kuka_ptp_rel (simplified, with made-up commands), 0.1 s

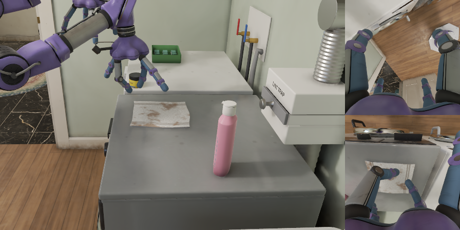R joints 45 -7 68 42 -138 41, 727 -213 87, 9 -9 -99, 97 22 7, 30, tips 0 -25 179, 146 0 158, 0 24 179, -146 0 158. L joints 62 -9 52 56 -154 144, 754 183 195, 0 8 -100, -26 -96 -7, 195, tips 0 110 179, 110 0 179, 0 -110 179, -110 0 179. Camera 150 -1139 529, 56 69 -46, 79 -62 3

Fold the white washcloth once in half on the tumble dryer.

R: PTP_REL {A1 -0.17, A2 1.10, A3 0.40, A4 3.31, A5 -2.33, A6 5.45}
R: GRIP(30.3)
L: PTP_REL {A1 0.04, A2 -0.01, A3 -0.09, A4 -0.10, A5 0.11, A6 -0.09}
